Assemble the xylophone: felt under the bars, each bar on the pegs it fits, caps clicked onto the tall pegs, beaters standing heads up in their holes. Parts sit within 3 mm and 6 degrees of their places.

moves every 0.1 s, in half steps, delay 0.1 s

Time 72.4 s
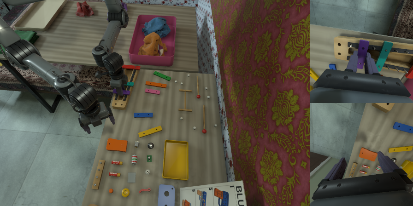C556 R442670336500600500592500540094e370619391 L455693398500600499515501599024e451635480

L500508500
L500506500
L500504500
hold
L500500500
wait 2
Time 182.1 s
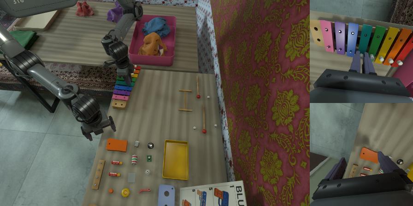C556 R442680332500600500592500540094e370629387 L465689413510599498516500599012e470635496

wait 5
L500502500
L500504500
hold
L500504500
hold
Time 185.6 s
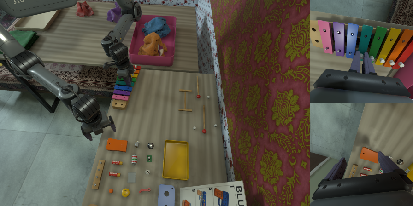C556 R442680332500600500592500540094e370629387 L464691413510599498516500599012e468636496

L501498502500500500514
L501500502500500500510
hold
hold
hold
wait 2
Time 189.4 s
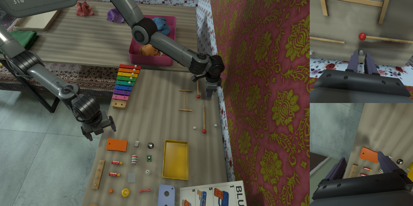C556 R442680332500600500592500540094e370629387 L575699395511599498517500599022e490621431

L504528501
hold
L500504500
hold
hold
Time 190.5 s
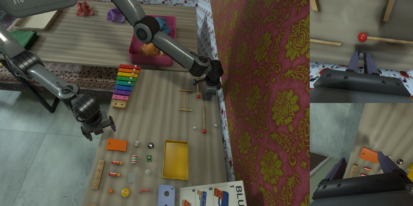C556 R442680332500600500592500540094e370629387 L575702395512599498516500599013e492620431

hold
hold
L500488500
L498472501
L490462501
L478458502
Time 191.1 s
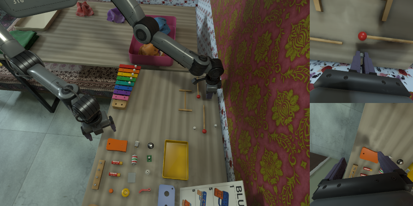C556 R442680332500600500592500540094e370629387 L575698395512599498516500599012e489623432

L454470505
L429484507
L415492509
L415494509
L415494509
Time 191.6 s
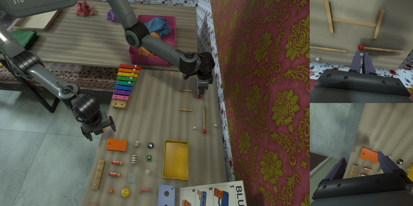C556 R442680332500600500592500540094e370629387 L558691397513599498517500599012e475635442

L415492509
L415494509
L415494507
L415492507
L415492509e489508559
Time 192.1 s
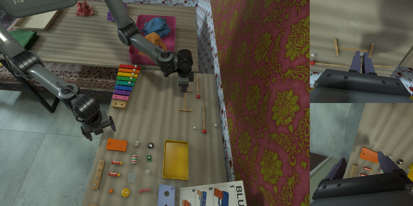C556 R442680332500600500592500540094e370629387 L535689399513599498517500599012e465642459

L415494509e496504559
L417494507e500502558
L417494508e503498557
L416494511e507494554
L418494510e512492551
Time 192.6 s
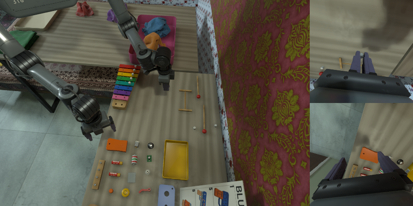C556 R442680332500600500592500540094e370629387 L511687401513599498517500599012e465642475

L417494508e517490545
L417494508e521486538
L417492508
L417494508
L415496509
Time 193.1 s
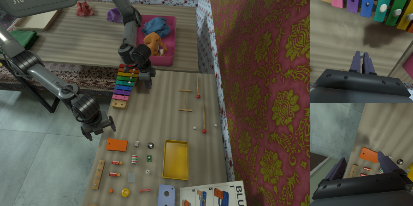C556 R442680332500600500592500540094e370629387 L488685403513599498516500599012e472638485

L415498509
L419500508
L431506505
L445512503
L465518501
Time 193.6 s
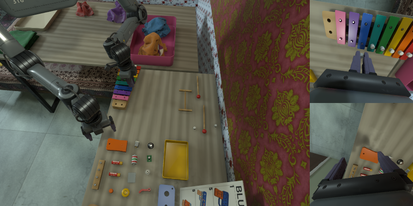C556 R442680332500600500592500540094e370629387 L467685405513599498516500599012e477636487

L484518500
L494512502
hold
hold
hold
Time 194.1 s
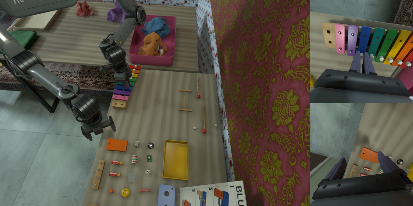C556 R442680332500600500592500540094e370629387 L463688405512599498516500599012e475636487

hold
L500502500
L502506499
hold
hold
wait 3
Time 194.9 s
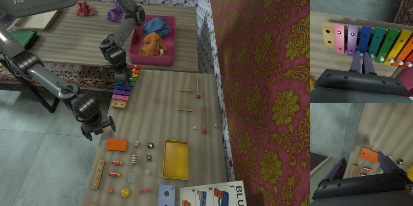C556 R442680332500600500592500540094e370629387 L463689405512599498516500599012e474637487

hold
L499502498
L500504500
L500504500
L500504500
hold
L500502500
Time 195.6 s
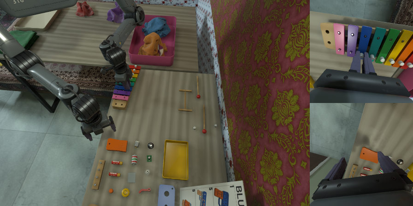C556 R442680332500600500592500540094e370629387 L463690405512599498516500599012e473637487

L502504499
L502504499
L500504500
L502506499
hold
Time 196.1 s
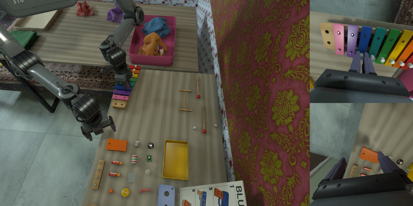C556 R442680332500600500592500540094e370629387 L463691405512599498517500599012e472637487

L500508500
L500510500
hold
L500500500
hold
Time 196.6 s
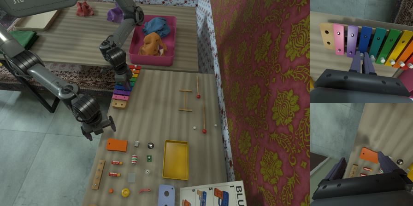C556 R442680332500600500592500540094e370629387 L463691405512599498516500599012e472637487

hold
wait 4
L502500499
L502498499
hold
hold
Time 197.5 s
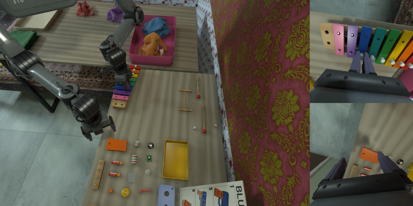C556 R442680332500600500592500540094e370629387 L463691405512599498516500599012e472637487

hold
hold
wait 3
L500498500500500500514
L500498500500500500510
L500500500
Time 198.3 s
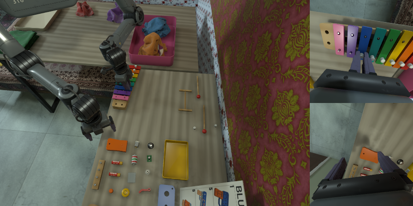C556 R442680332500600500592500540094e370629387 L463691405512599498516500599012e472637488

hold
hold
L500500500
hold
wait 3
L500488500
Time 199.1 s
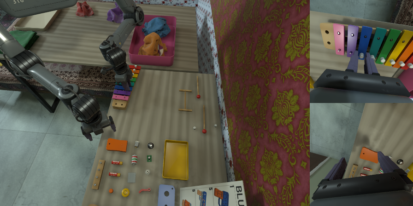C556 R442680332500600500592500540094e370629387 L463691405512599498516500599022e472637487

L502476499
L510466497
L518462497
L538474494
L559490488
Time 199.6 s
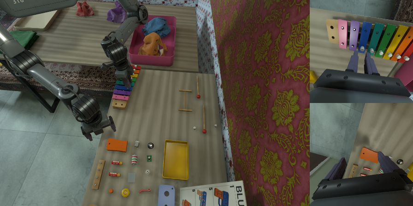C556 R442680332500600500592500540094e370629387 L468683404512599498516500599022e478635486

L568498483
L568500483
L563500487
L553498489
L537498492
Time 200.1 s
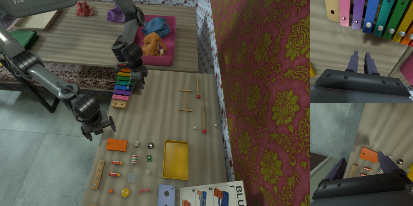C556 R442680332500600500592500540094e370629387 L485682400512599498516500599022e473638483

L523500494
L512500497
L504500499
hold
hold
B501499500
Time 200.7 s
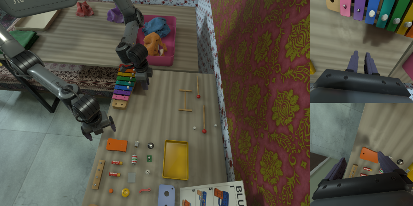C556 R442680332500600500592500540094e370629387 L489682400512599498516500599022e472639482

B508496500
B520489500
B533481500
B542475500
B545474500
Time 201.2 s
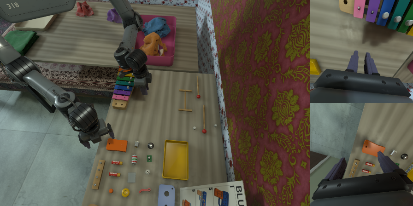C556 R440680317500600500592500540094e368629372 L487682385512599498516500599022e470639467

B543475500
B535480500
B523487500
B510495499
hold
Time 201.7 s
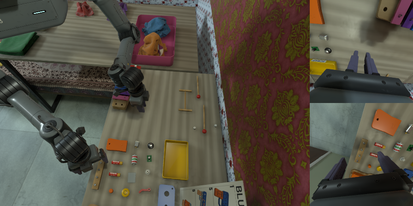C556 R438680297500600500592500540094e366629353 L485682365512599498516500599022e469639448

hold
hold
hold
hold
hold
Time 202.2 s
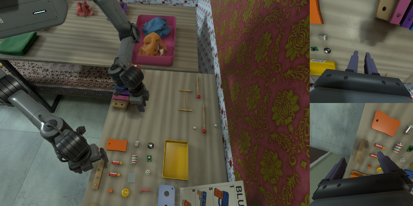C556 R438680299500600500592500540094e366629354 L485682366512599498516500599022e469639449

L513502496
L529502492
L546504487
L562506483
L571508480
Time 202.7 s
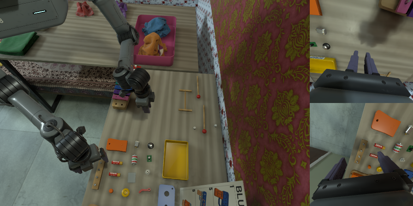C556 R438680299500600500592500540094e366629353 L495683364512599498516500599022e466641443

L577508478499500498500
L581508477
L584508474
L582508475
L580508475
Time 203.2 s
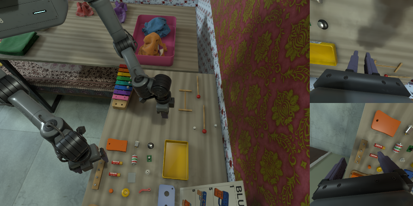C556 R438680298500600500592500540094e366629354 L517686357512599498517500599022e464642427

L582508475
L582506475501500496500
L583506477
L583510479
L574524481499498498500
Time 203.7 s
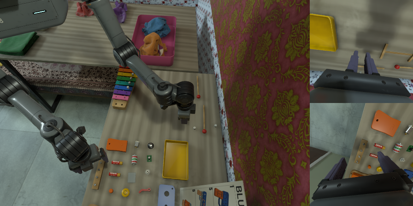C556 R438680299500600500592500540094e366629354 L540689351513599498517500599022e468636408

L560538485
L540548489
L523552494
L512542497
L504526499
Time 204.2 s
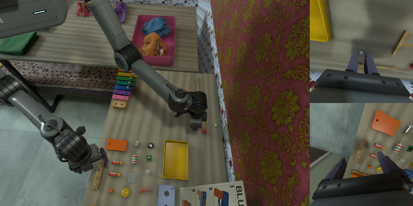C556 R438680299500600500592500540094e366629353 L549701348513599498516500599022e471631397

L502512499
hold
hold
hold
L500500500500500500478
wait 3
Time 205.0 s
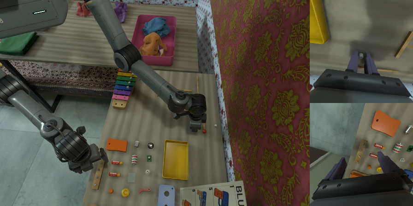C556 R438680299500600500592500540094e366629353 L550703348514599498516500599022e471631397

hold
hold
hold
hold
L500486500
L498472501
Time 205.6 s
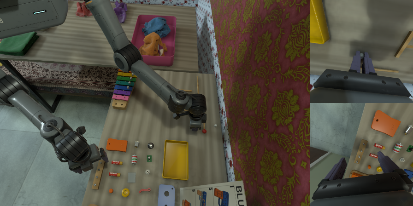C556 R438680299500600500592500540094e366629353 L550701348514599498516500599012e471631397

L493462506
L484458511
L461470523
L439484534
L426494539
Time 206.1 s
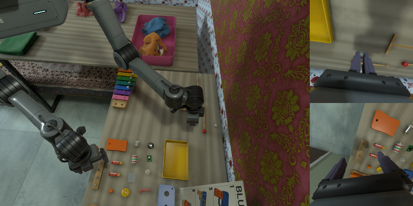C556 R438680298500600500592500540094e366629353 L541692353514599498516500599012e467637408

L424494542
L428492541
L428492541
L429492543
L427494543
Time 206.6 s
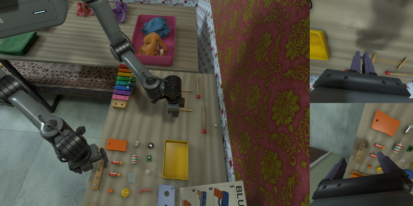C556 R438680298500600500592500540094e366629353 L521690364514599498516500599012e460643429

L427494543
L429492543e499496577
L429492543e502490574
L428492541e503488572
L428492541e505484569
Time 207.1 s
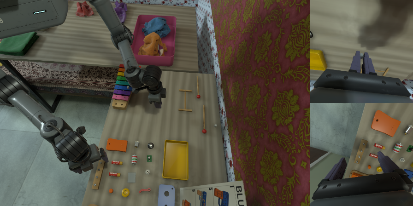C556 R438680299500600500592500540094e366629353 L501687375514599498516500599012e459641451

L428492541e508480566
L430492540e510476564
L430492540e515474560
L430492540e518470557
L430494540e523468552
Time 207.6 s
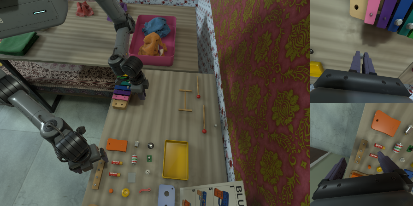C556 R438680299500600500592500540094e366629353 L481685387514599498516500599012e462634469

L430498540e526466547
L430502540e528466540
L439508534e521472530
L453514526e509484518
L469518515
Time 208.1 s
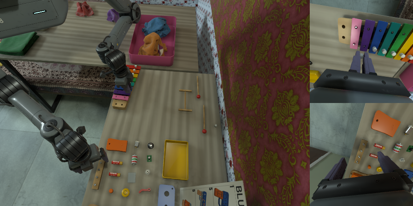C556 R438680299500600500592500540094e366629353 L464686396514599498516500599012e469626478

L485518506
L494512502
hold
hold
hold
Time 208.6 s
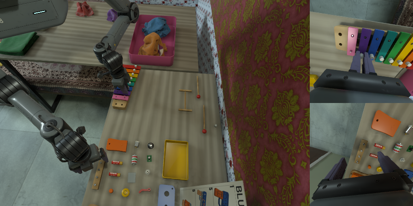C556 R438680299500600500592500540094e366629353 L462689397514599498516500599012e467627479

hold
hold
L500502500
hold
hold
hold
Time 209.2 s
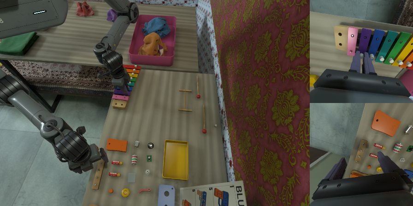C556 R438680299500600500592500540094e366629353 L462689397514599498516500599012e466627479

L500500500
hold
L500502500
L500504500
hold
L500502500
L500504500
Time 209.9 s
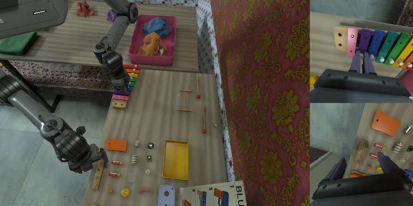C556 R438680299500600500592500540094e366629353 L461690397514599498516500599012e465627479

hold
L500504500
L500504500
hold
L500502500
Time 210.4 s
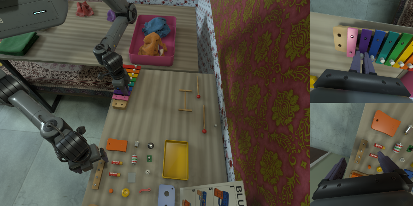C556 R438680299500600500592500540094e366629353 L461691397514599498516500599012e464628479

L500504500
L500506500
hold
L500508500
L500508500
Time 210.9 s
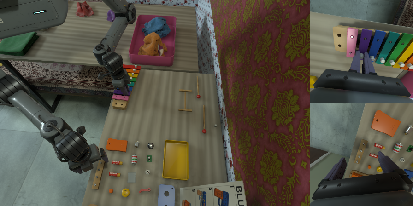C556 R438680299500600500592500540094e366629353 L461691397514599498516500599012e463628479

hold
L500500500
hold
hold
hold
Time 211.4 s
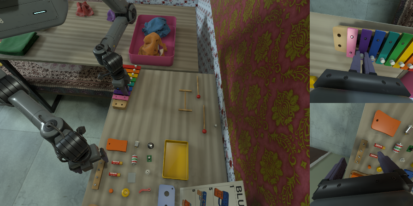C556 R438680299500600500592500540094e366629353 L461691397514599498516500599012e463628479

hold
hold
hold
hold
L500498500
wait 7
L500498500500500500514
L500500500500500500510
hold
hold
hold
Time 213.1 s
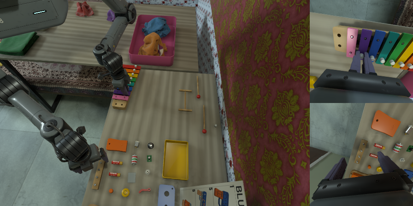C556 R438680299500600500592500540094e366629353 L461691397514599498516500599016e463628479

hold
hold
hold
L501486502
L504472501
L521468492499500498500
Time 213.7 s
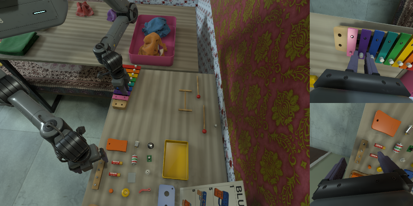C556 R438680299500600500592500540094e366629353 L462688397514599498516500599022e468626479

L535474484
L555486474499500498500
L574496467499500496500
L584502466499500496500
L586502466499500496500
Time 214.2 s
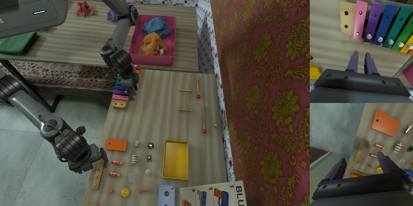C556 R438680299500600500592500540094e366629353 L479684390516599497516500599022e463632473

L583504464498500494500
L585504464
L585502464500500494500
L585502464500500494500
L588502465498500494500
